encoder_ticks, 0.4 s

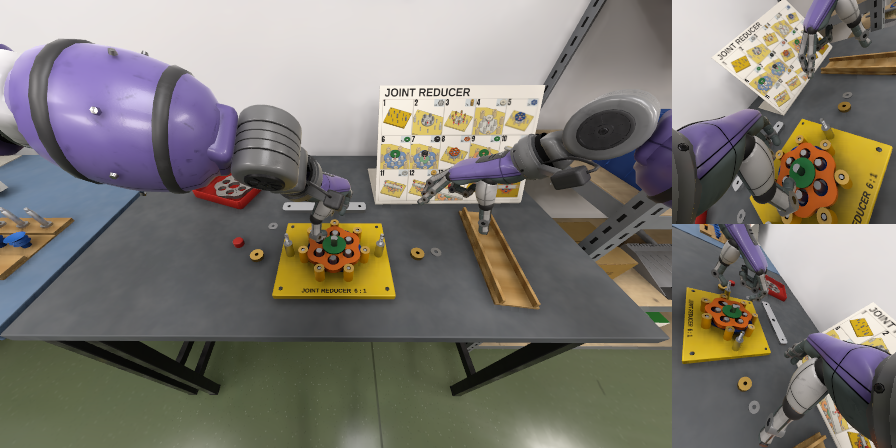R joints 124 71 -92 110 96 -55 -6, 508 -230 121, 0 0 -100, 71 70 0, 96, tips 15 -12 123, 24 111 122, 6 108 125, -10 40 65. L joints 140 33 -112 120 64 -53 68, 488 5 108, 0 -1 -100, -86 50 0, 35, tips 15 -13 111, 15 -81 112, 6 -43 74, -10 -40 66. Torso joints 386. Base. Head 0 45. Camera 182 0 418, 71 0 -71, 0 -100 0
3462,2850,1000,3303,3142,1425,1979,96,15,-12,123,24,111,122,6,108,125,-10,40,65,3637,2428,777,3409,2779,1441,2823,35,15,-13,111,15,-81,112,6,-43,74,-10,-40,66,386,0,0,2048,2048,2560

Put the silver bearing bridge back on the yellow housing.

3461,2833,997,3304,3115,1431,2021,84,15,-1,124,23,90,125,6,94,125,-10,40,66,3641,2446,776,3414,2786,1447,2802,35,15,-13,111,15,-82,112,6,-44,74,-10,-41,66,386,0,0,2048,2049,2559
